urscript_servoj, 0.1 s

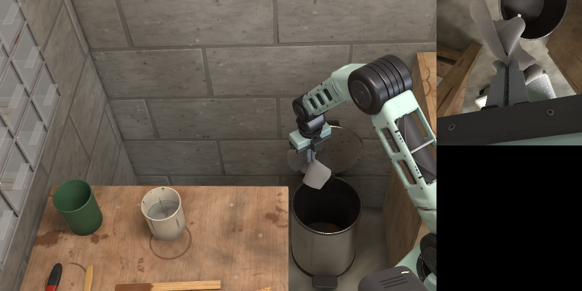R joints 11 45 2 100 -3 35 5, 734 -214 712, 0 -1 -100, -22 -97 1, 3. Torso joints 531. Camera 30 560 2069, 53 -35 -77, -65 -76 -10
servoj([0.1986, 0.7898, 0.0291, 1.7463, -0.0478, 0.6074, 0.0867])
rq_move(249)
set_torso([0.531])

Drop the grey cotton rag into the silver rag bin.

servoj([0.2281, 0.9085, 0.0114, 1.7127, -0.0470, 0.5139, 0.0802])
rq_move(255)
